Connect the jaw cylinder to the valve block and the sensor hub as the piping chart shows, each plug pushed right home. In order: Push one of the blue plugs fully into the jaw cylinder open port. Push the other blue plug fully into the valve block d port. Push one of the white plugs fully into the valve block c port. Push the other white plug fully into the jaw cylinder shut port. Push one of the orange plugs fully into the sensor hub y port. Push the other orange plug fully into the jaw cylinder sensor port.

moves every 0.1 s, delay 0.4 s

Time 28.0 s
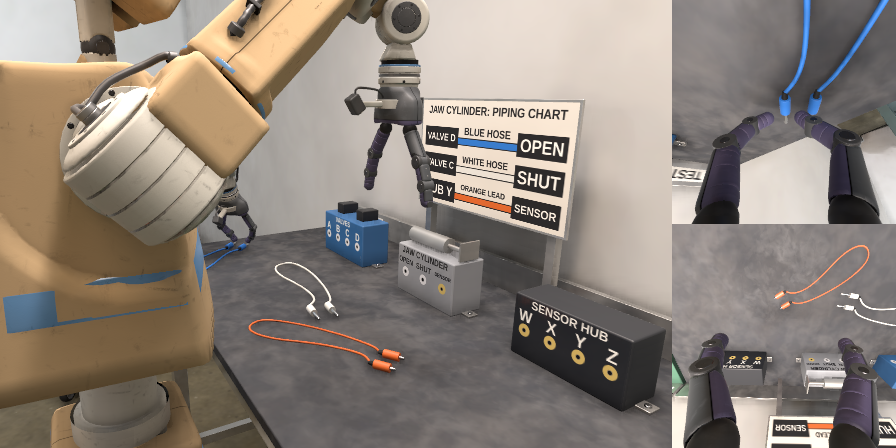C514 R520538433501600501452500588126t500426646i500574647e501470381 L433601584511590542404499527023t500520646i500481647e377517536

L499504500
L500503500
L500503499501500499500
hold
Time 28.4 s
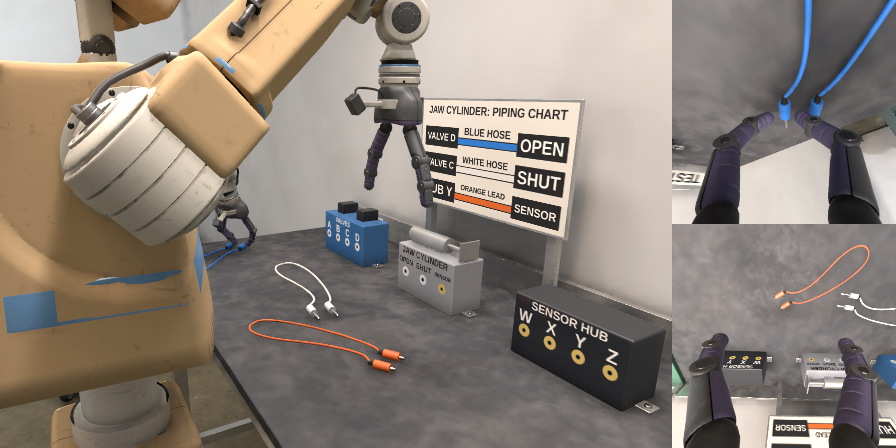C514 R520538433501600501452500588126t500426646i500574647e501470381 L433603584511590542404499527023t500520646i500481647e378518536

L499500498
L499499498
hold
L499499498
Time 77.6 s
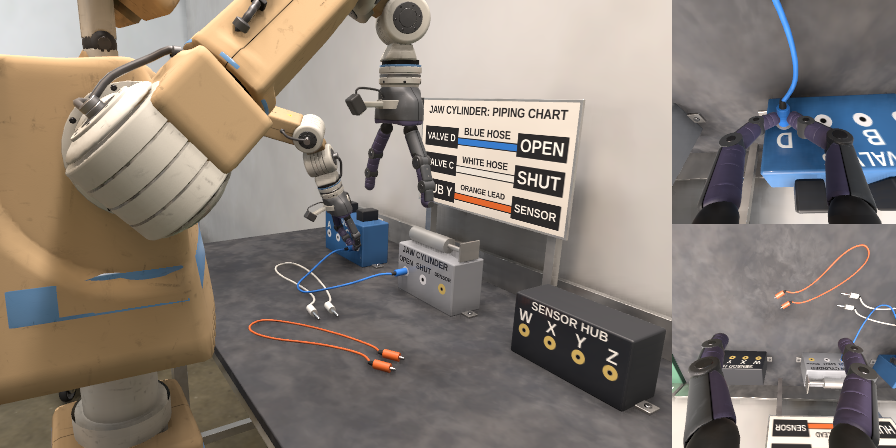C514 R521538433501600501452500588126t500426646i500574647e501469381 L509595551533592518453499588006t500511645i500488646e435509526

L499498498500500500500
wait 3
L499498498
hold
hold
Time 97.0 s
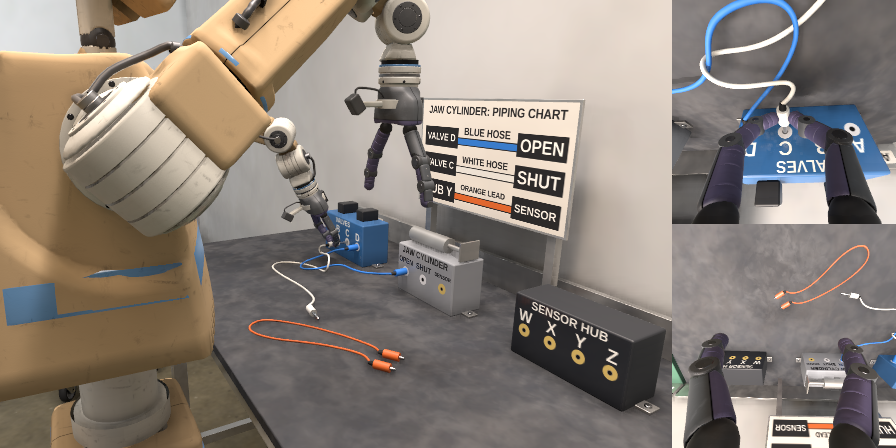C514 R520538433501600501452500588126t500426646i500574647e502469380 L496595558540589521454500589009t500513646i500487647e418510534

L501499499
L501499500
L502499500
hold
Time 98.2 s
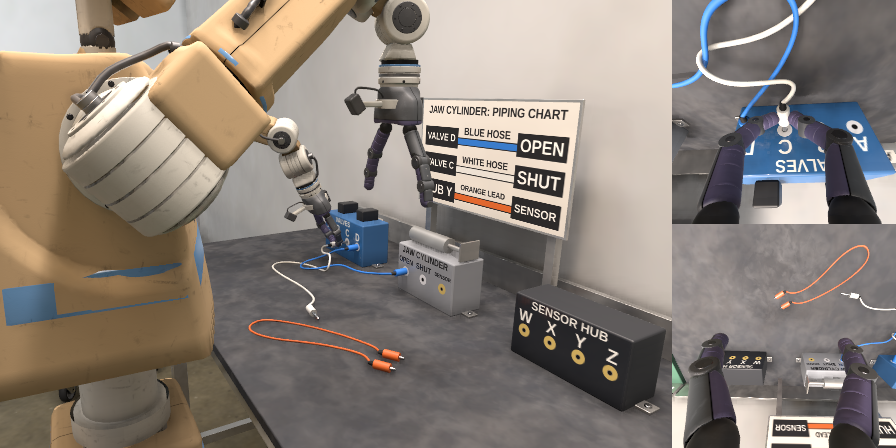C514 R520538433501600501452500588126t500426646i500574647e502469380 L498595559540589521454500589009t500513646i500487646e420510534

Lt500479489i500530483
L500498499t500485493i500523488
L501498499t500489496i500517493
L502498500t500488495i500518492
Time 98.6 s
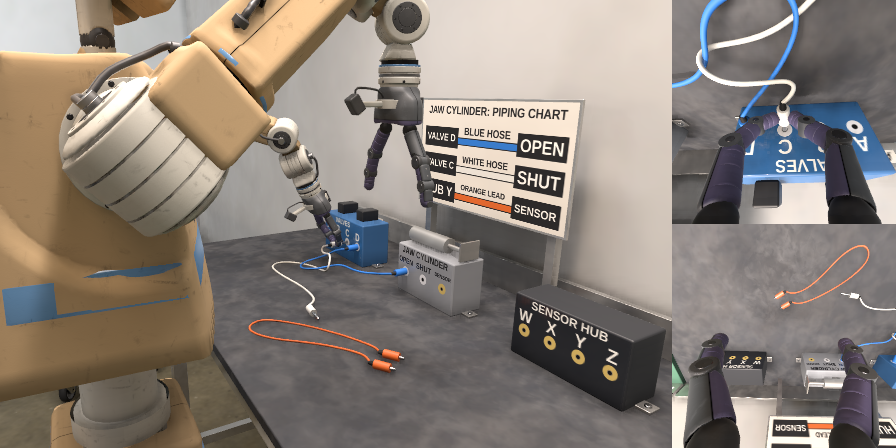C514 R520538433501600501452500588126t500426646i500574647e502469380 L498595559540589521454500589008t500512646i500487646e420510534

L503498500t500485493i500522489
L504498501t500482492i500525487
L505498502t500480490i500528484
L505498502t500478489i500531482
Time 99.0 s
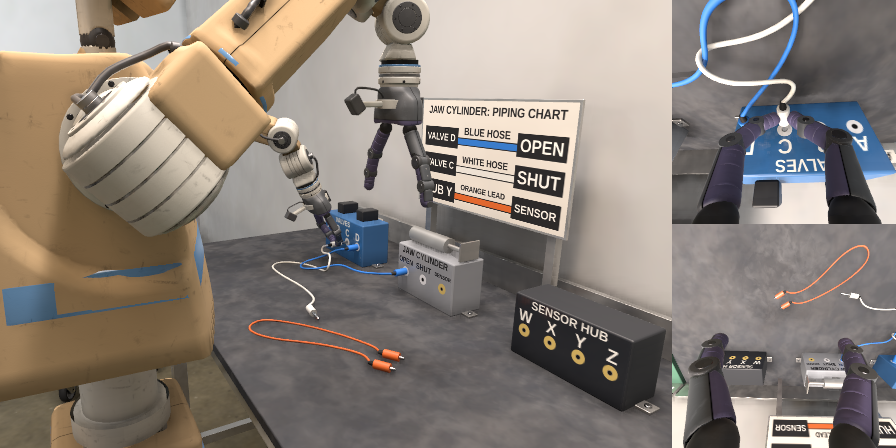C514 R520538433501600501452500588126t500426646i500574647e502469380 L498595559540589521454499589007t500512646i500488646e421510534

L504498501t500477487i500534479
L504498501
L504498501t500477487
L505498501
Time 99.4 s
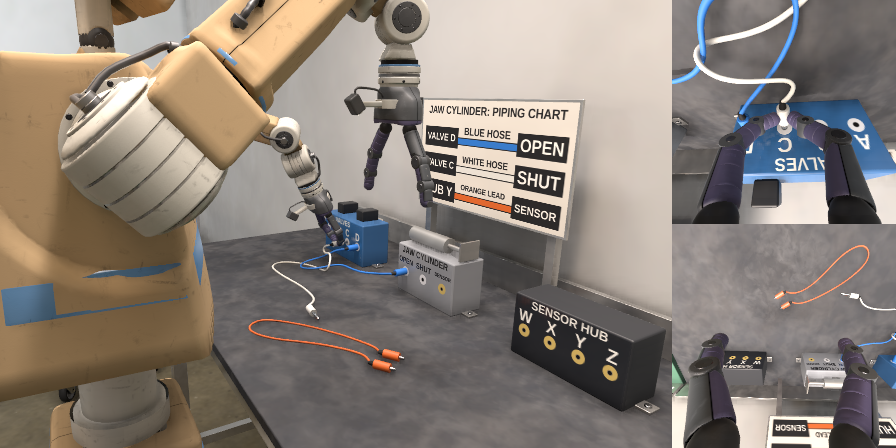C514 R520538433501600501452500588126t500426646i500574647e502469381 L499595560539590521454500589006t500511646i500488646e422511533

L506498502
L507498502
L507498503
L507498503
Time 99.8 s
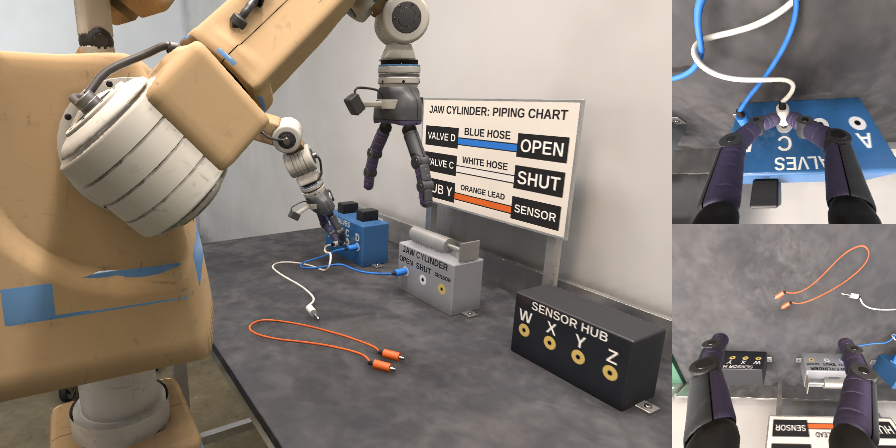C514 R520538433501600501452500588126t500426646i500574647e502469381 L500595560539590521454500589005t500510645i500488645e423511532

L506498502
hold
L504498501
L504498501
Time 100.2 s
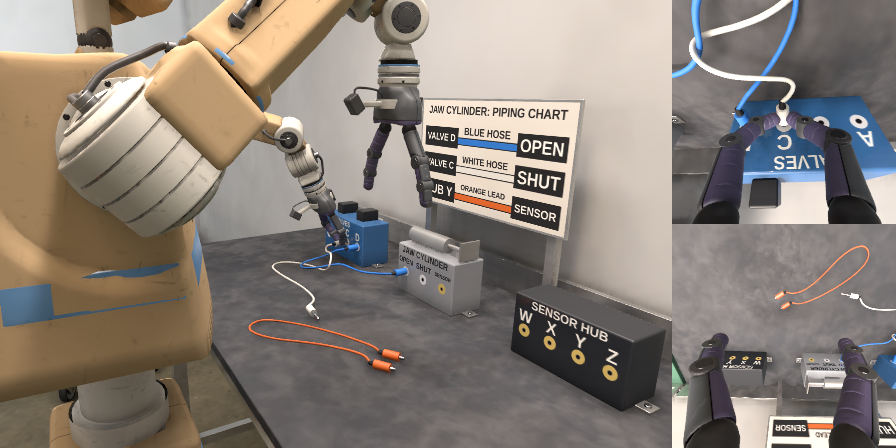C514 R520538433501600501452500588126t500426646i500574647e502469381 L501595561539590521454499589005t500510645i500488645e425511532

L505498501
hold
L504498500
L504498500
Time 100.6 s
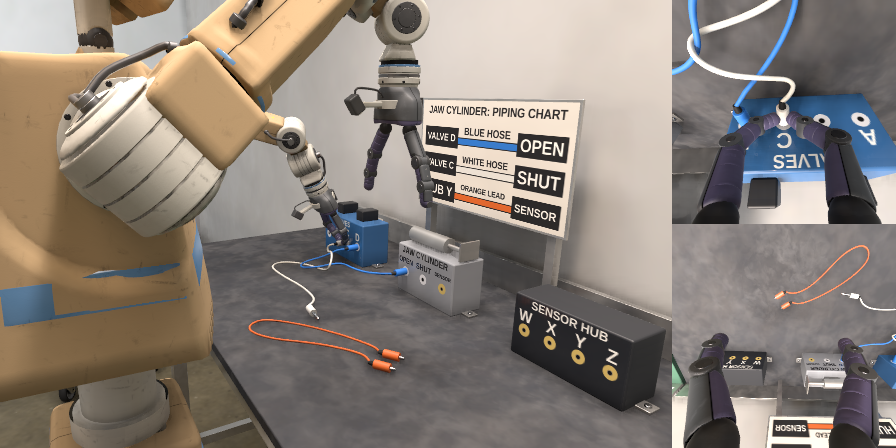C514 R520538433501600501452500588126t500426646i500574647e502469381 L502595561539590521454500589005t500510645i500488645e426511531

L505498501
hold
L506498501
hold
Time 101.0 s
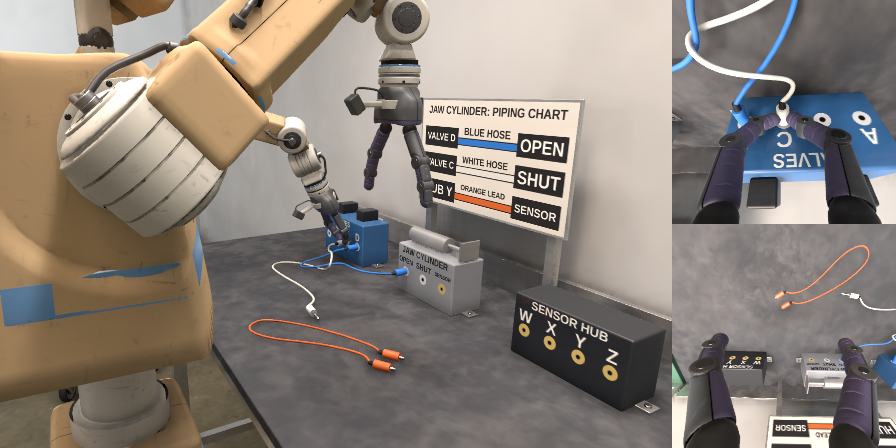C514 R520538433501600501452500588126t500426646i500574647e502469381 L503595562539590521454500589005t500510645i500489645e427511531

hold
L504498501
L502498500
L501498499
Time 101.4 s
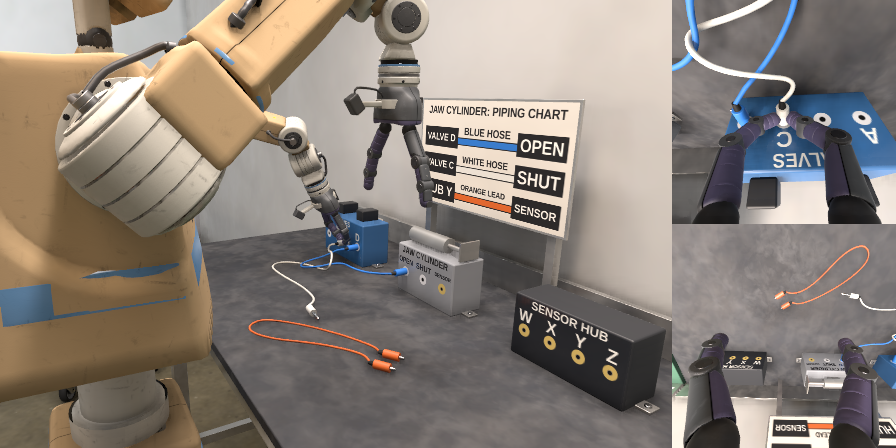C514 R520538433501600501452500588126t500426646i500574647e502469381 L503595562539590521454499589005t500510645i500489645e427512531

L499498498
L498498497
L497498497
L497498496
L497499496t500479489i500530483e501498500
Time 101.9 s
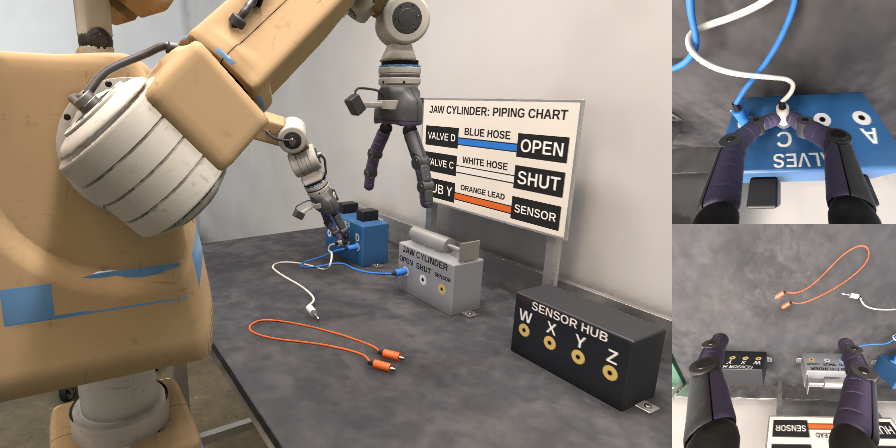C514 R520538433501600501452500588126t500426646i500574647e502469381 L503595562539590521454499589005t500510645i500489645e427511531

Lt500478488i500532482
Lt500477487i500533480
hold
hold
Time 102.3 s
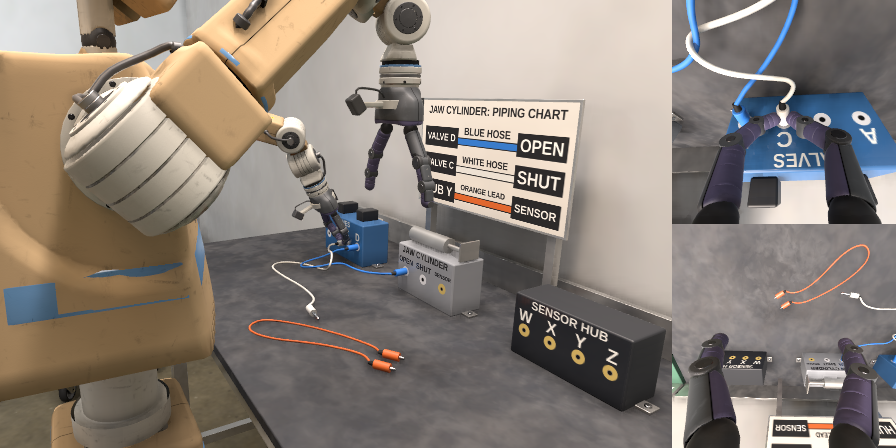C514 R521538433501600501452500588126t500426646i500574647e502469380 L503594561540589521454499589005t500510645i500489645e425511532

hold
L499498498500500500500
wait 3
L499498498
hold
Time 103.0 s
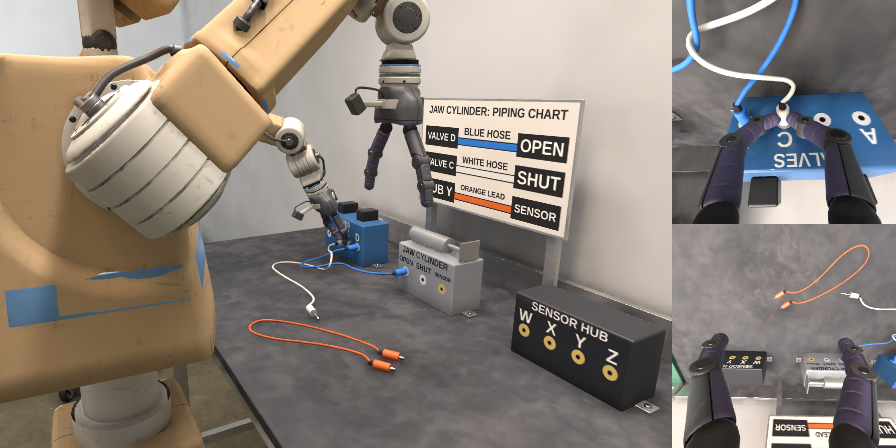C514 R520538433501600501452500588126t500426646i500574647e501469380 L503594561540589521454500589005t500510645i500489645e425510532

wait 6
Lt500481490i500528485
Lt500492497i500511496
Lt500501500i500499500
Lt500503500i500497500
Lt500504500i500496500
Lt500507500i500493500
Lt500507500
Lt500504500i500496500
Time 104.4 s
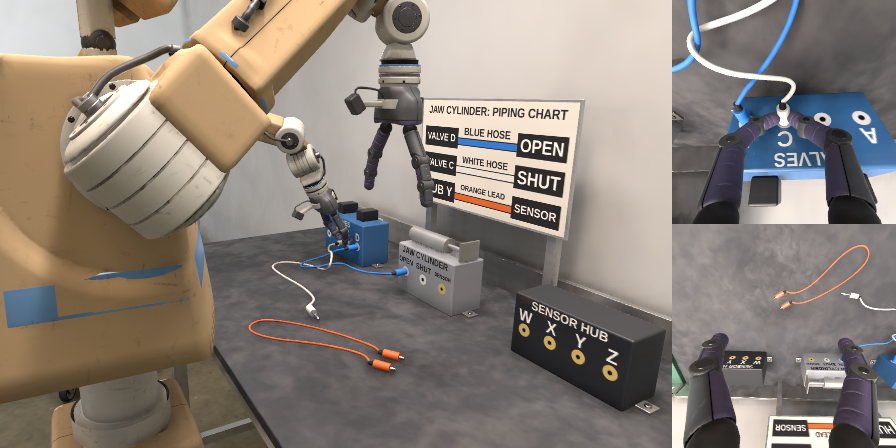C514 R520538433501600501452500588126t500426646i500574647e501469380 L503594561540589521454500589009t500513646i500487646e425510532

hold
L497496498
L495493496
L494489495
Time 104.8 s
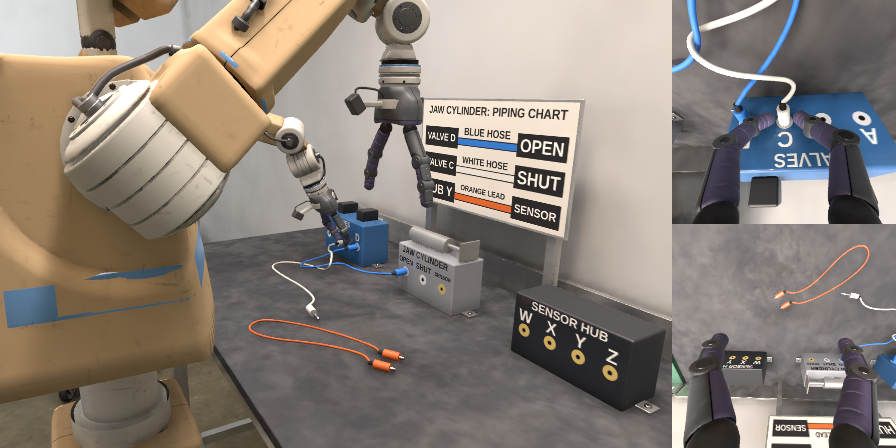C514 R520538433501600501452500588126t500426646i500574647e501469381 L503594561540589521454500589022t500520646i500481646e425510532

L494486496500500501500
L494484497
L496484496
L496484496
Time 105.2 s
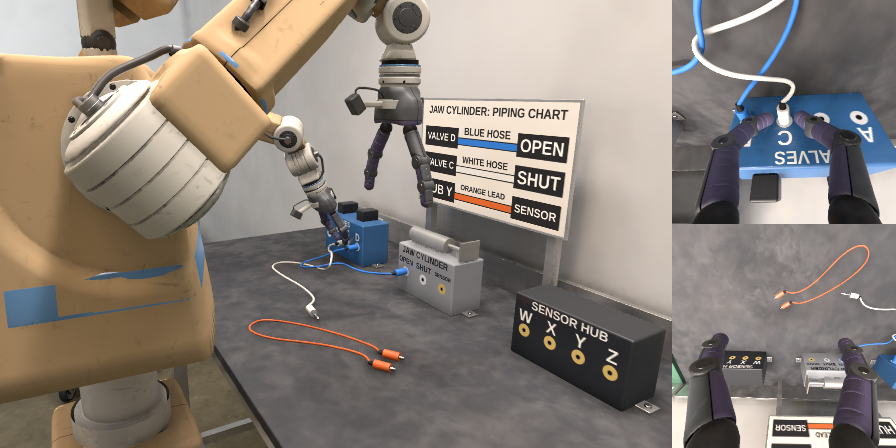C514 R520538433501600501452500588126t500426646i500574647e501469381 L502593561540589521454500589024t500520646i500480646e424510532

L496484497
L496487497
L497490498
hold
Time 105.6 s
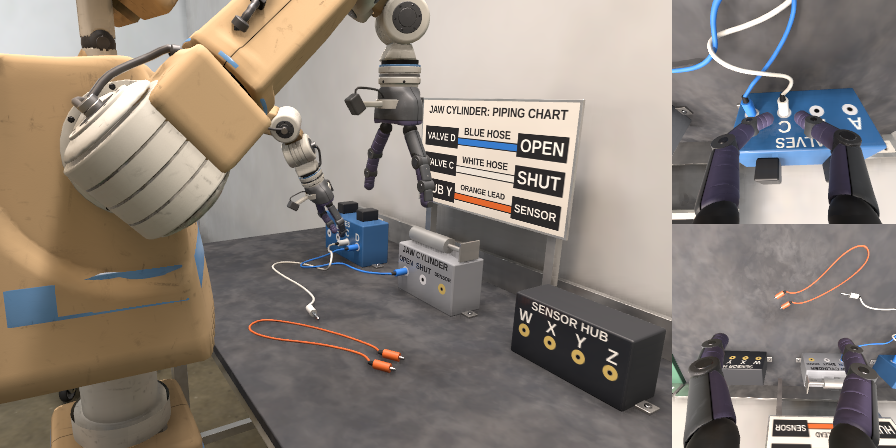C514 R520538433501600501452500588126t500426646i500574647e501469381 L500588560539589521454499589024t500520646i500480646e421507533

L499497498
hold
hold
L497498493500504500500
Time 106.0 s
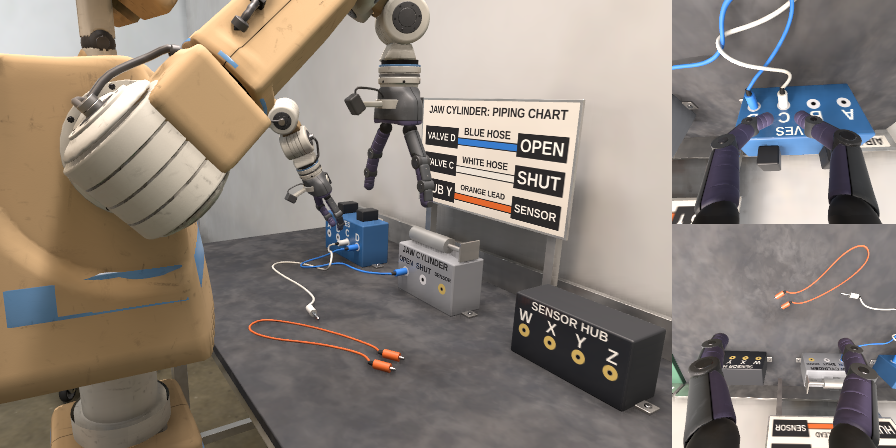C514 R520538433501600501452500588126t500426646i500574647e501469381 L498583559539589521454499589024t500520646i500480646e419504533

L496499486500509500500
L494498478500514500500
L494498473500517500500
L493498470500519500500
L493498469500520500500
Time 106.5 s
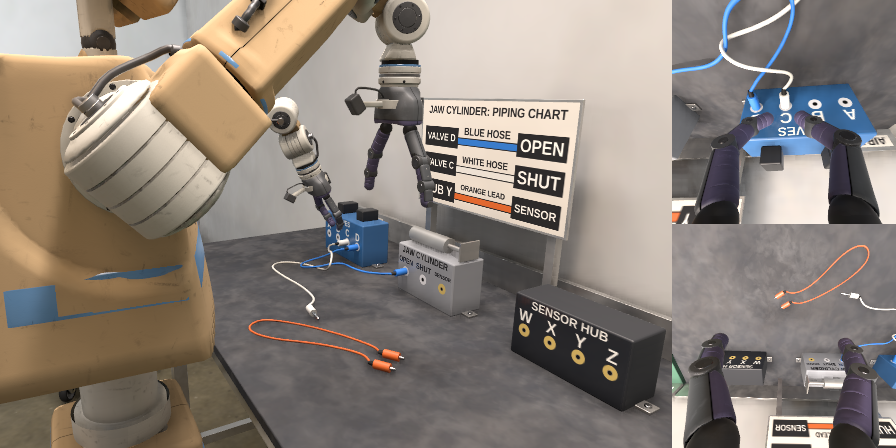C514 R520538433501600501452500588126t500426646i500574647e501469381 L498583558540590520457499590024t500520646i500480646e419504533

L493497469500520500500
L493498469500520500500e495496500
L493498469499519501500
L494498469499519501500
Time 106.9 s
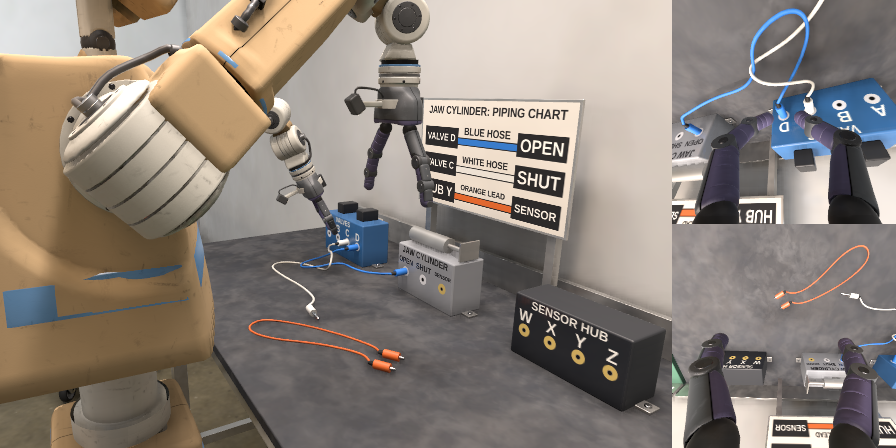C514 R520538433501600501452500588126t500426646i500574647e501469381 L495583547544589510480499598024t500520646i500480646e413504535

L495498469500519500500
L495499469500520500500
L494499469500520500500
L493499468499520500500
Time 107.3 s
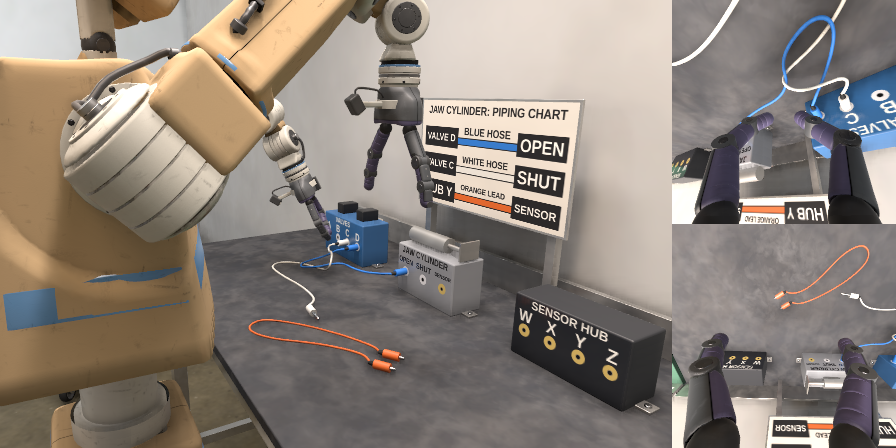C514 R520538433501600501452500588126t500426646i500574647e501469381 L493583535544590498507499600024t500520646i500480646e410502535

L493500467500519500500
L492502465500519501500
L493503465500519501500
L493505465499519500500
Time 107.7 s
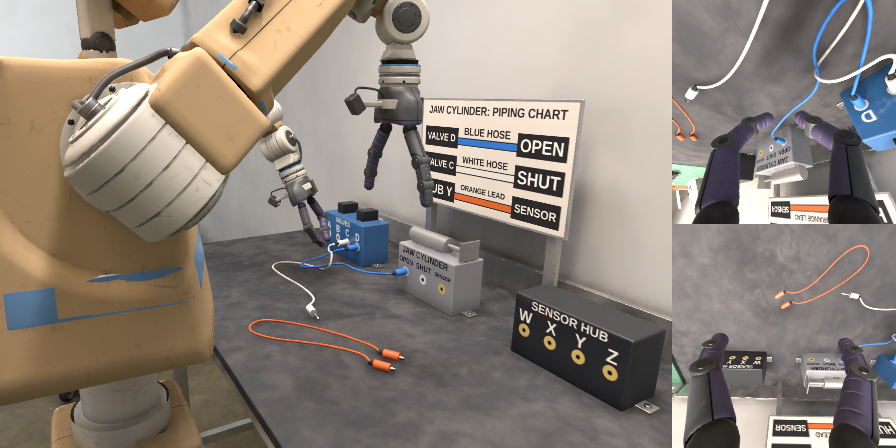C514 R520538433501600501452500588126t500426646i500574647e501469381 L490583522542590486534498594024t500520646i500480646e409502536

L493507465499519500500
L493508465500519500500
L494509465500520500500e519499495
L496509467500519500500
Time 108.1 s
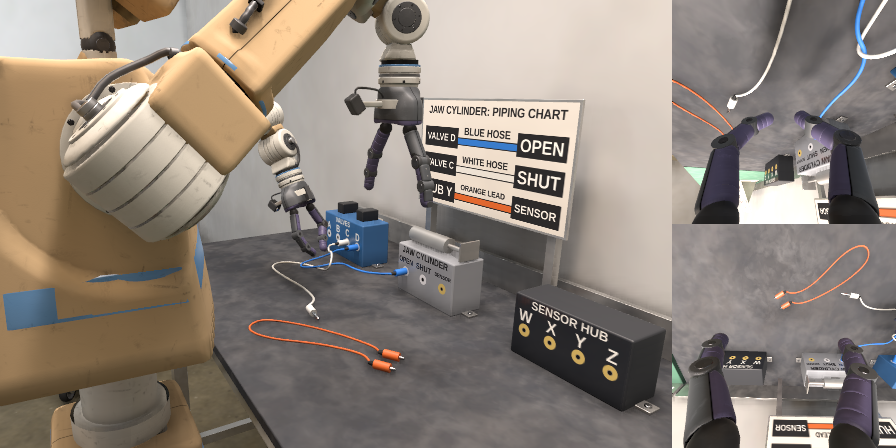C514 R520538433501600501452500588126t500426646i500574647e501469381 L487585508536590475559499581024t500520646i500480646e411502535

L498511468500519500500
L499512471500518500500
L500514475500516500500
L501515479500512500500
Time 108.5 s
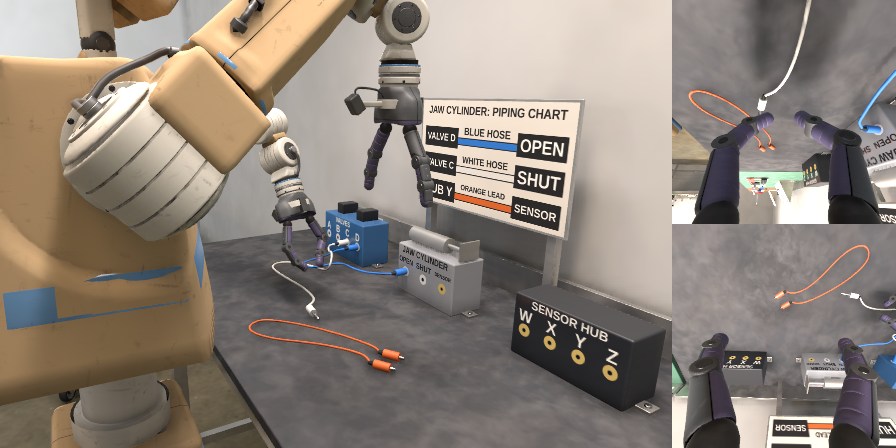C514 R520538433501600501452500588126t500426646i500574647e501469381 L484589495528590466578499562024t500520646i500480646e416502534

L502515484500508500500
L503513488500506500500
L502507493
L500502496
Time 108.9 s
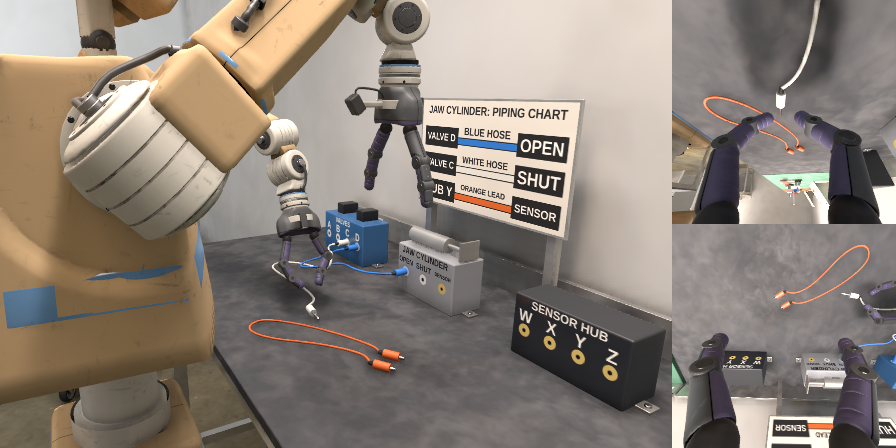C514 R520538433501600501452500588126t500426646i500574647e501469381 L484595484519590461591499541024t500520646i500480646e425504531

hold
hold
hold
hold
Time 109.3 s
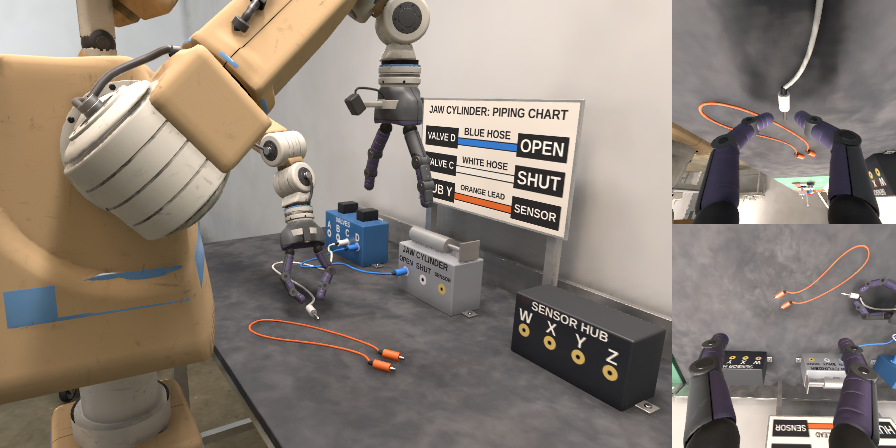C514 R520538433501600501452500588126t500426646i500574647e501469381 L485599480516590459594499535024t500520646i500480646e431507528

L500500500
L500501500
L499503499
L499504499
L499504499
L500504500
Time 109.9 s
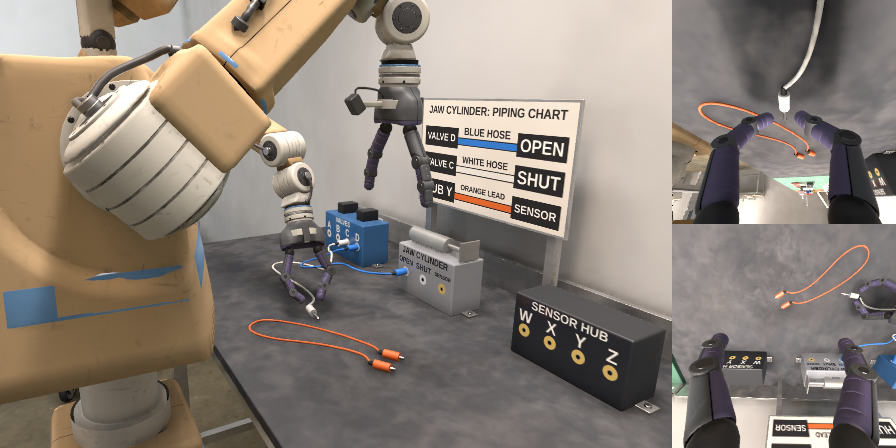C514 R520538433501600501452500588126t500426646i500574647e501469381 L485600480516590459594499535024t500520646i500480646e431507529

L499505500
L499505500
L499504500
L499502499
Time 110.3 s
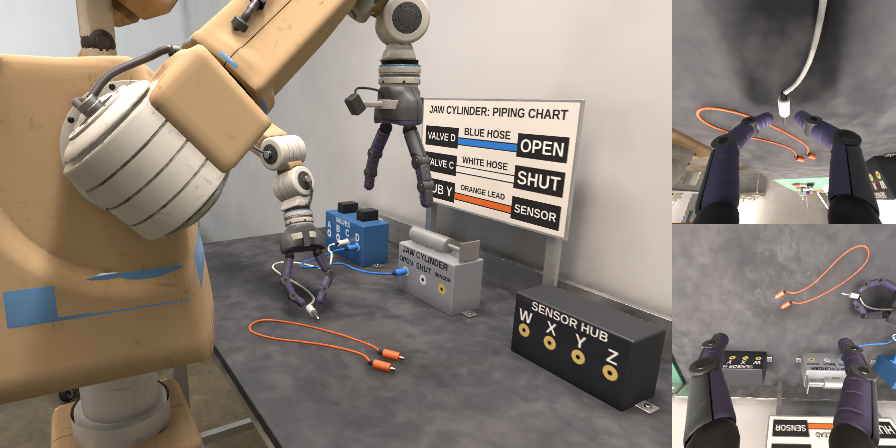C514 R520538433501600501452500588126t500426646i500574647e501469381 L485602480516590459594499535024t500520646i500480646e431509529

L499501499
hold
L500500499
hold
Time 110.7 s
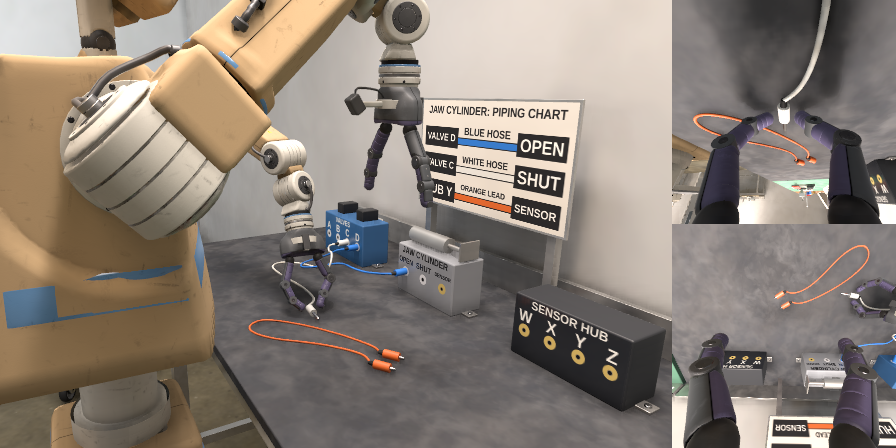C514 R520538433501600501452500588126t500426646i500574647e501469381 L484604481516590459594499535024t500520646i500480646e431510529

hold
L499499499
L499500499
hold
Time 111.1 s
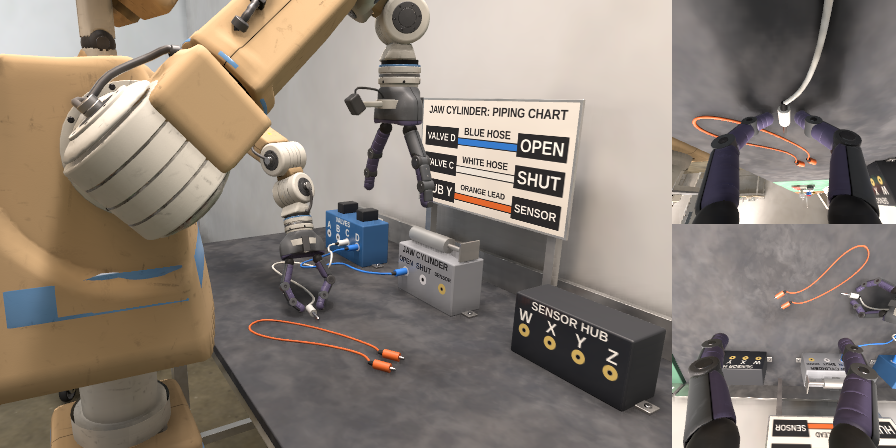C514 R520538433501600501452500588126t500426646i500574647e501469381 L484605481516590459594499535024t500520646i500480646e431511529

hold
L500500499
hold
hold
L499498498
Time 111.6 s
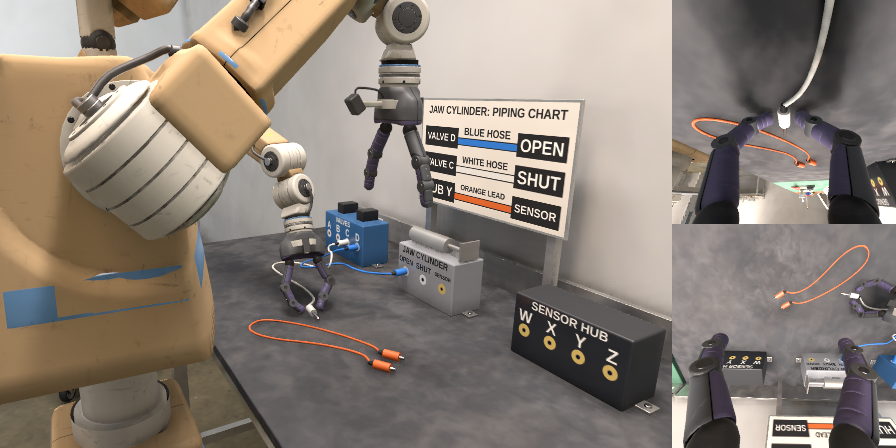C514 R520538433501600501452500588126t500426646i500574647e501469381 L485606481516590459594499535023t500520646i500480646e432511528

Li500500501
hold
L500499499
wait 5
Li500501499
hold
hold
L499499498t500496500i500504500
hold
Lt500495500
Lt500495500i500504500
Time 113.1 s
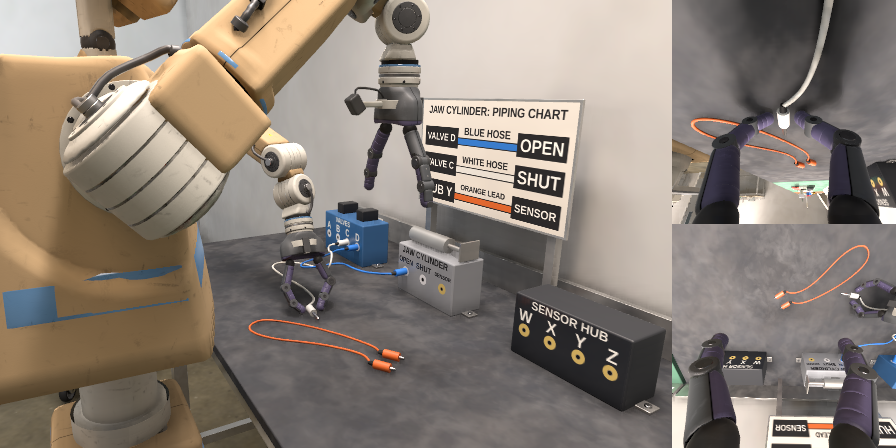C514 R520538433501600501452500588126t500426646i500574647e501469381 L485606481516590459594499535022t500520646i500481646e432511528

Li500504500
Lt500495500i500504500
L499500499t500498499i500502499
Lt500495498i500507497
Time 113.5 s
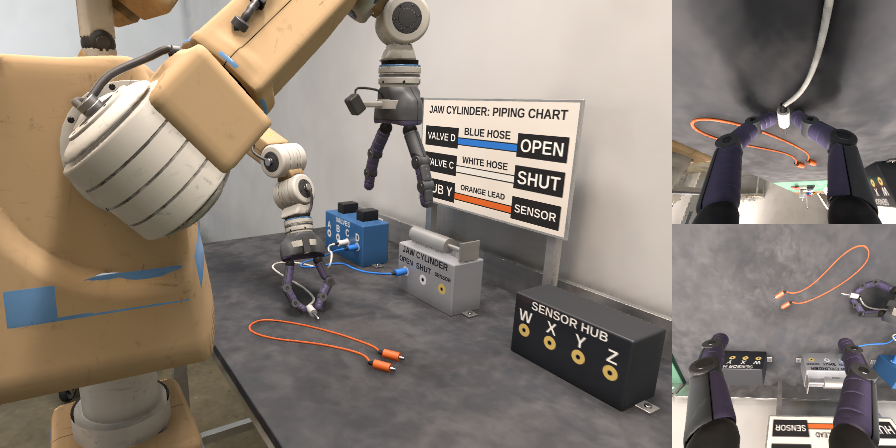C514 R520538433501600501452500588126t500426646i500574647e501469381 L485606481516590459594499535015t500516646i500484646e432511528

Lt500493496i500512495
L499499499t500492497
Li500512496
hold
Lt500495498i500507497
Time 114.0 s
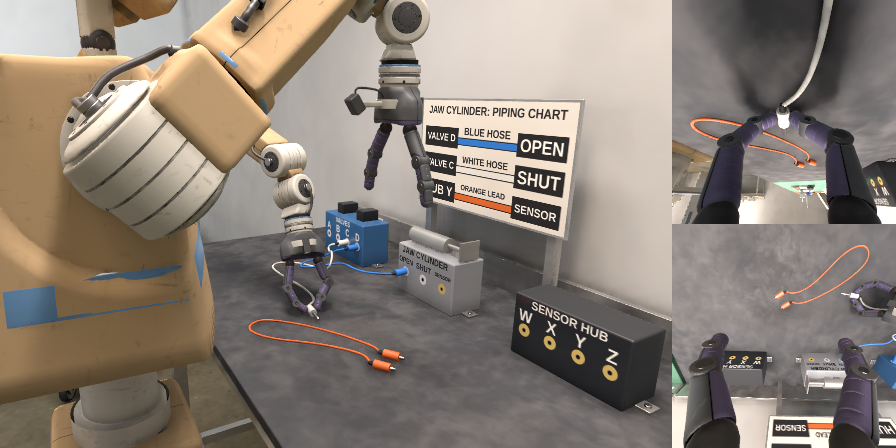C514 R520538433501600501452500588126t500426646i500574647e501469381 L485606481516590459594499535011t500513646i500486646e432511528

Lt500497499i500504498
hold
hold
Li500506498
L500498499t500496499i500507498
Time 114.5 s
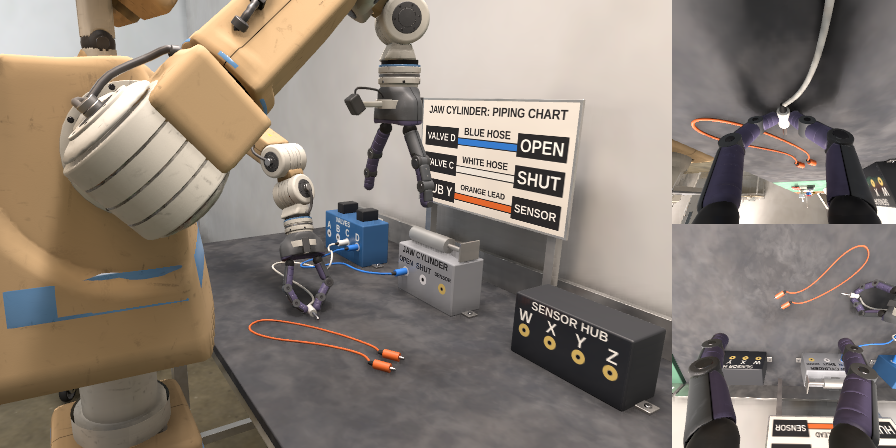C514 R520538433501600501452500588126t500426646i500574647e501469381 L484606481516590459594499535010t500513646i500486646e432511528

L500496499
L500495498
L499493498t500495498
L499491499
L499489499
L499488499
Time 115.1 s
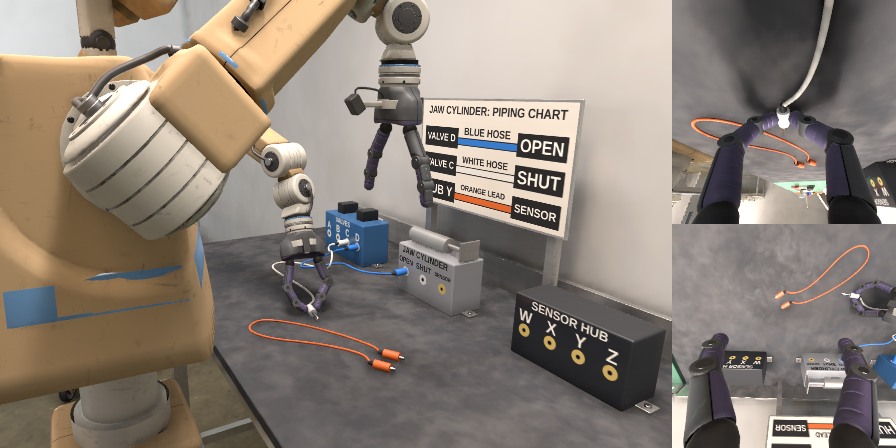C514 R520538433501600501452500588126t500426646i500574647e501469381 L485605481516590459594499535010t500513646i500486646e432511528

L499487499
L499487499
L500488498
L500491498
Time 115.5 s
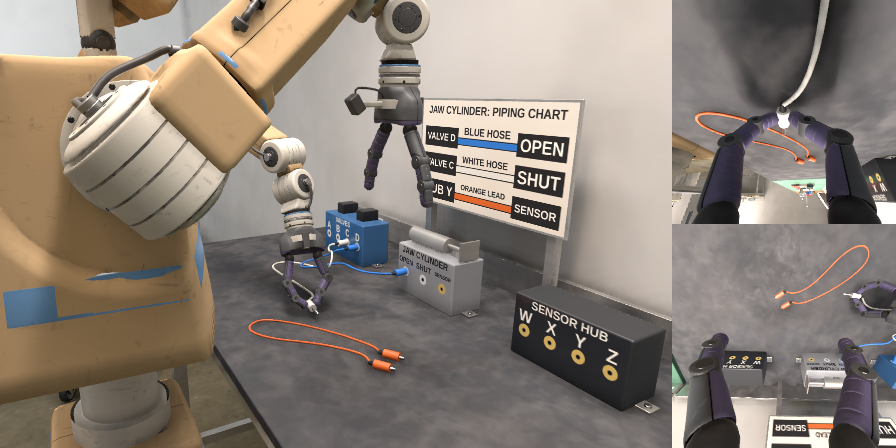C514 R520538433501600501452500588126t500426646i500574647e501469381 L484602481516590459594499535010t500513646i500486646e431509529

hold
L499497498
hold
hold
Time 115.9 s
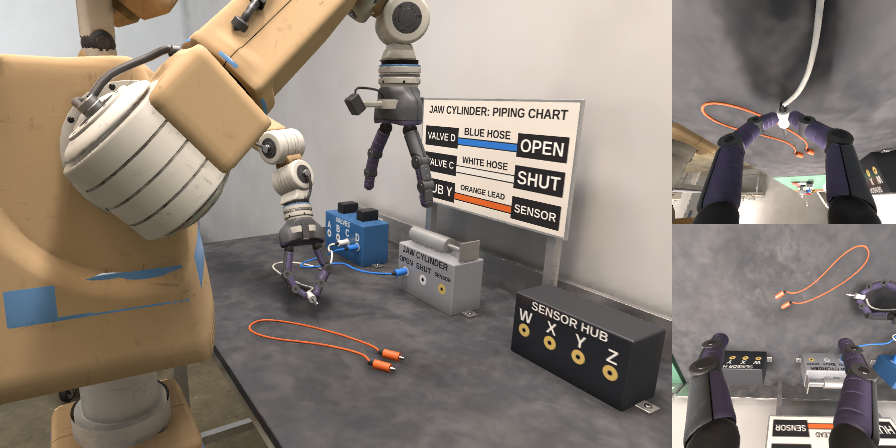C514 R520538433501600501452500588126t500426646i500574647e501469381 L484598481516590459594499535010t500513646i500486646e429507529

L504498498500497500500
L508497497500492500500
L512496495500487500500
L513496495500484500500
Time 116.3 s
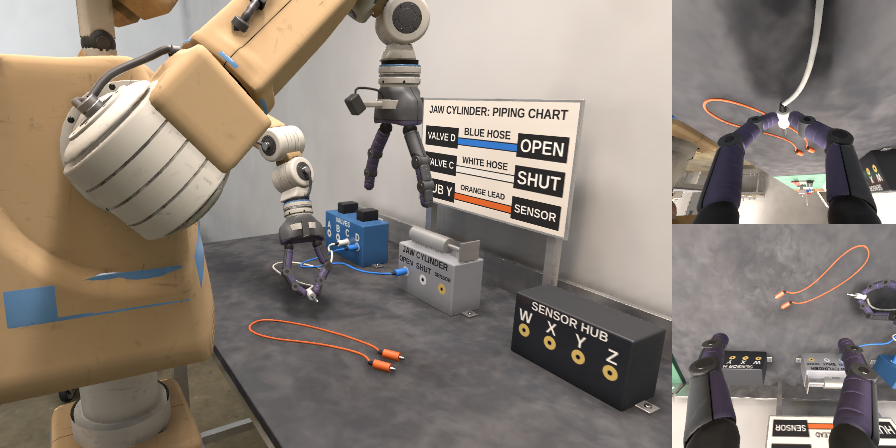C514 R520538433501600501452500588126t500426646i500574647e501469381 L484597481516590459594499535010t500513646i500486646e429506529

L514496495500482500500
L515496495500482500500
L516495496500482500500
L516495497501482500500
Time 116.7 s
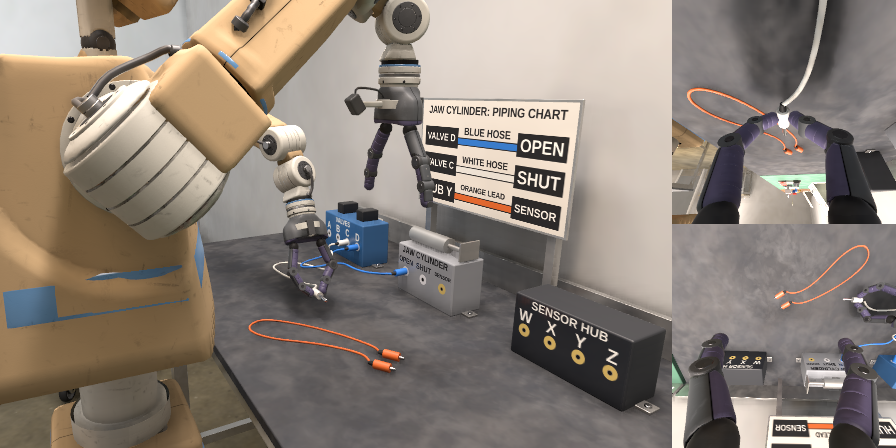C514 R520538433501600501452500588126t500426646i500574647e501469381 L488596480521590462588500547010t500513646i500486646e430507529

L515496497501482500500e511498493
L515496497500482500500
L515496498500482499500
L515497499501482499500
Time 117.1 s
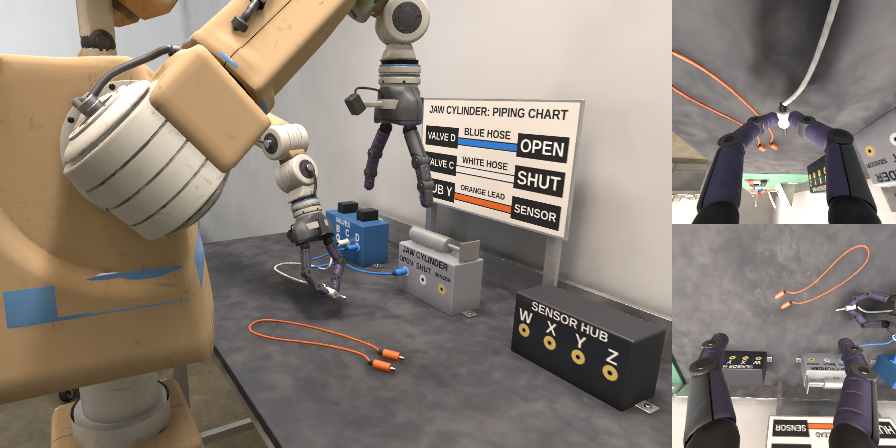C514 R520538433501600501452500588126t500426646i500574647e501469381 L495595479529590468574500568010t500513646i500486646e432508528

L514498500501483500500
L515498500500482500500
L515498500500482500500
L513498501500482500500
